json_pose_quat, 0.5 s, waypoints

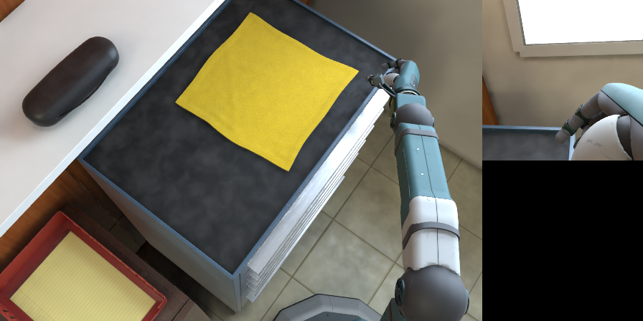R 413 -555 76, 68 -17 -71, -23 -97 2, 18, tips 15 23 124, 15 70 125, 6 43 75. Camera 295 120 1081, 22 -28 -93, -80 -61 -1
{"arm": {"position": [0.413, -0.555, 0.076], "rotation": [0.051, 0.920, -0.103, 0.376], "gripper": 0.018, "thumb": [0.015, 0.023, 0.124], "index": [0.015, 0.070, 0.125], "middle": [0.006, 0.043, 0.075]}}

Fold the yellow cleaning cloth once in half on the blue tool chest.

{"arm": {"position": [0.472, -0.560, 0.019], "rotation": [0.037, 0.923, -0.071, 0.376], "gripper": 0.019}}
